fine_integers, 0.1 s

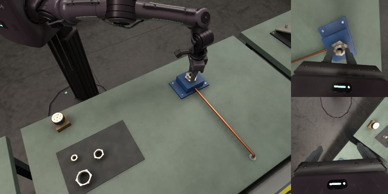R 375 25 1197, 0 0 -100, 0 100 0, 110. L -45 780 928, 0 0 -100, -92 -40 0, 37. Base. Camera 598 789 1642, -52 -20 -83, -35 94 0
37510,2463,119692,0,-31401,29,11000,-4541,77952,92814,26227,-17255,-18,3656,0,0,0

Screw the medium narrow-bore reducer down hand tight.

37497,2423,119696,-1,-31412,5,11000,-4580,77915,92921,26029,-17530,-19,5058,-4,12,-2
